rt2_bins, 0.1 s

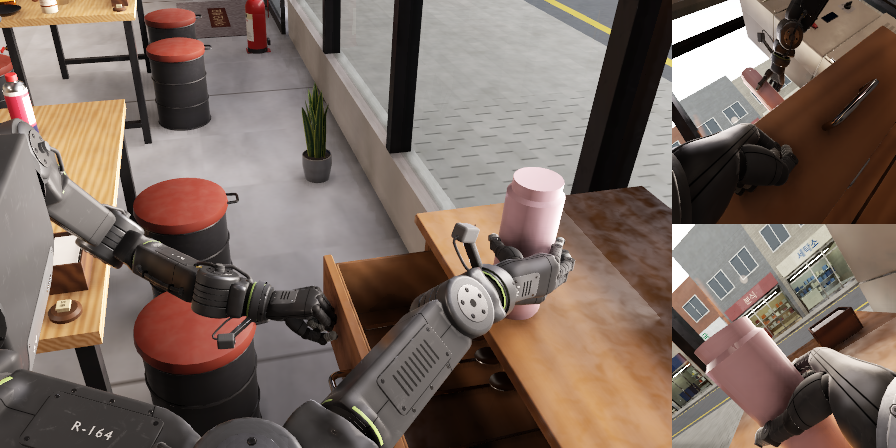R 737 -62 1123, 37 91 -18, 93 -38 0, 69, tips 13 0 106, 17 83 106, 3 80 106, -10 80 102, -23 80 90. L 510 51 897, 65 -26 -71, -66 27 -70, 0, tips 29 -55 85, 17 -35 53, 5 -34 53, -8 -32 49, -18 -32 46. Camera 341 -658 1601, 19 81 -56, 97 -23 1

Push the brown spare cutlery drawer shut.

0 128 128 128 128 128 128 83 128 128 128 128 128 128 128 128 128 128 128 128 128 128 128 132 128 128 128 128 128 255 128 128 128 128 128 128 128 128 128 128 129 128 128 128 128
